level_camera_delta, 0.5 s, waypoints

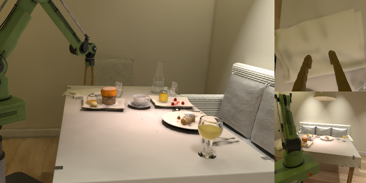R -331 423 2061, 0 100 -1, 79 1 61, 48. Camera 499, 1 22 98, 100 -6 0

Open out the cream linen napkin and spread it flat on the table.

R565507554501500499500
